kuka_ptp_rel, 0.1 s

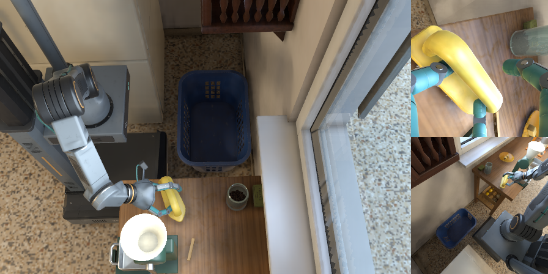R joints 73 34 123 59 58 -111, 359 -352 931, 72 15 -68, 56 -71 44, 64, tips 0 -40 146, 34 20 146, -34 20 147. Torso joints 505. Camera 480 -730 2212, 0 41 -91, 100 -3 -1

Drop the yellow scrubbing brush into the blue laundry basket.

GRIP(43.5)
SET_thumb({thumb_x 0.0, thumb_y 5.5, thumb_z 0.0})
SET_index({index_x -5.1, index_y -3.1, index_z 0.0})
SET_middle({middle_x 5.1, middle_y -3.1, middle_z 0.0})
